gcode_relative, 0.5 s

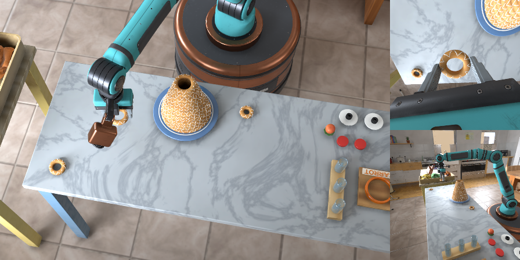R 865 -161 191, 0 0 -100, -34 94 0, 63. Camera 1485 315 1620, -41 -15 -90, -33 95 -1

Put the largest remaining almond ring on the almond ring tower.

G91 G1 X-54.9 Y55.5 Z39.5 A0.1 B-0.1 C-6.0 S60.7
